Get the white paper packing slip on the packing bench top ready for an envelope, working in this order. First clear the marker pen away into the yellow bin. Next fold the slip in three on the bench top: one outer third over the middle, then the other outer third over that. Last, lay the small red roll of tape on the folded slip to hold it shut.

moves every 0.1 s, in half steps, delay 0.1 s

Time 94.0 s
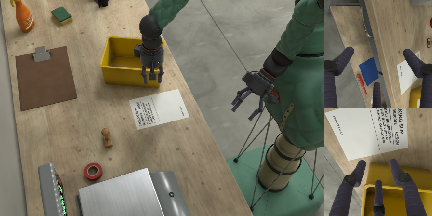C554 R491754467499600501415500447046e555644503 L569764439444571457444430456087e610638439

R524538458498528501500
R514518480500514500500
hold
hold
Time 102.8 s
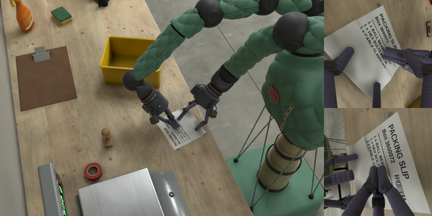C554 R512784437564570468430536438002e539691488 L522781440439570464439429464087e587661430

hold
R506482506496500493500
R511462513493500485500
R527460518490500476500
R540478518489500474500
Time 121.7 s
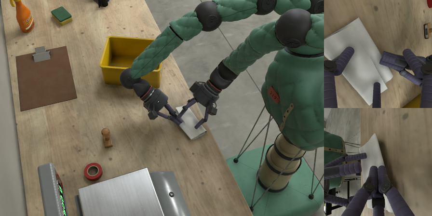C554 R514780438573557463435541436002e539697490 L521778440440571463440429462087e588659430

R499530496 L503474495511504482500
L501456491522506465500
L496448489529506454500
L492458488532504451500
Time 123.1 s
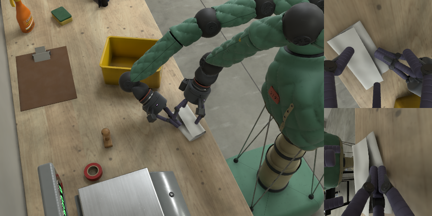C554 R513784438573557462435541436002e539703488 L519769438468593481420462454087e586645418

hold
hold
L520498510492502515500
L539502523482502529500
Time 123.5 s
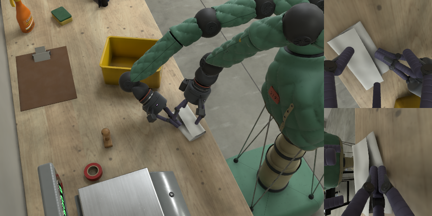C554 R513784438573557462435541436002e539703488 L520769438467593481420462454087e586645418

L553508533476504542500
L555522538475504544500
L548534535479504543500
L531540523484504533500
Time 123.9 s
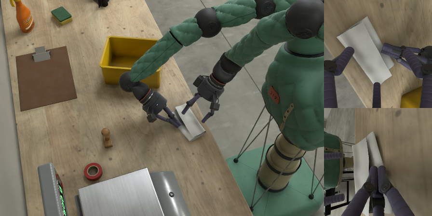C554 R513783438573557462435541436002e539703488 L528772443447579470430439462087e591647426

L511532509490504520500
L494518496
L486506490
L485500486
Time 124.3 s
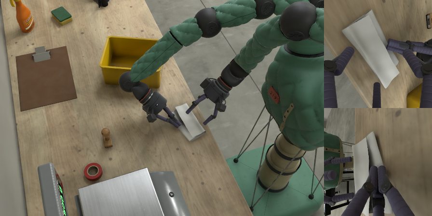C554 R513784438573557462435541436002e539703488 L530777444437571467437429467087e590655433

L485498488
hold
hold
hold
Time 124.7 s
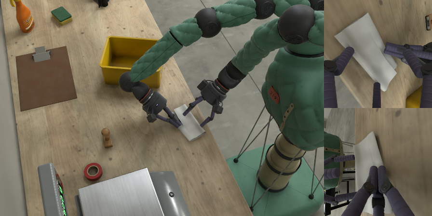C554 R513784438573557462435541436002e539703488 L527778443437571467437429467087e589656431

L497500497
L494504494500498500500
L491508492
L494510494
L496514495501498502500
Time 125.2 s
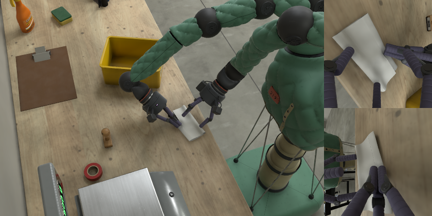C554 R513784438573557462435541436002e539703488 L526779442438571467437429467087e588658431

L499514496
L499510496
hold
hold
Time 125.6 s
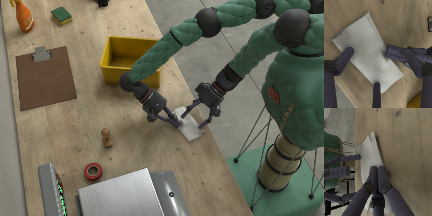C554 R513783438573557462435541436002e539703488 L525781442437570466438429466087e587660431

hold
hold
R492492496504500505500
R483480493506500511500
R481458494508500516500
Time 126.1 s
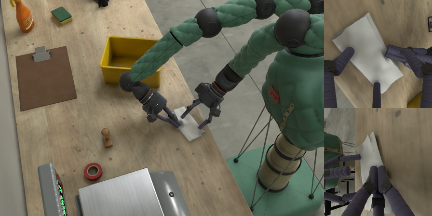C554 R513783438573558463435541436002e539703488 L525781442438571467438429466087e587660431

R490444497508500518500
R497454499507500515500
R502474499
hold
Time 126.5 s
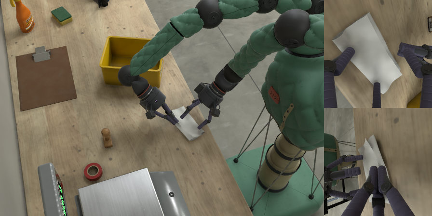C554 R510776437567566465431537438002e539691489 L525781442438571466438429466087e587660431

hold
hold
R516506505493500485500
R530516509487500473500
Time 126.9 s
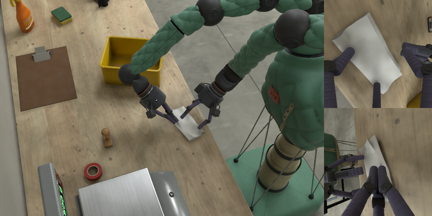C554 R510776437566567466431537438002e539690488 L525781442438570466438429466087e587660431

R540526512486500471500
R539526508489500480500
R529526505
R522528501499500496500 L504500499
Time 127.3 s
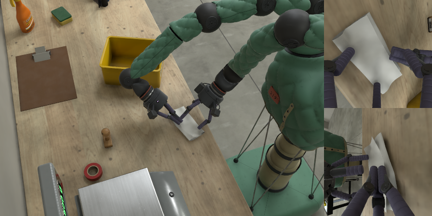C554 R515780439575554462436542435002e539699490 L525781442438570466438429466087e587660431

R513520500 L504484499500496500500
R506510500 L501468502498492501500
L494464515492492513500
L493476528485496524500
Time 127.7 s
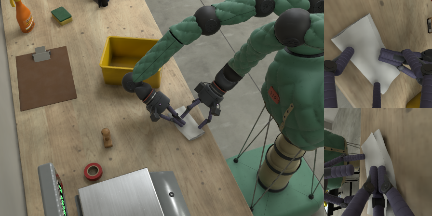C554 R517784439576553461437542435002e539702490 L525779442438571465439429465087e588658432

L496508525486498522500
L496528514492500513500
L499528503
L501512497
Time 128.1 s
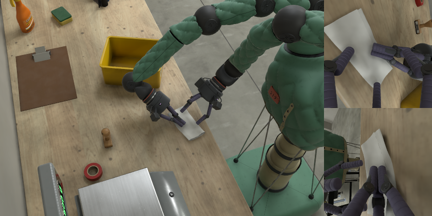C554 R517784439576553461437542435002e539702490 L523779446432561459448421469087e588663439

L504486499
L507470496502500499500
L514468480506500494500
L523480463510500486500
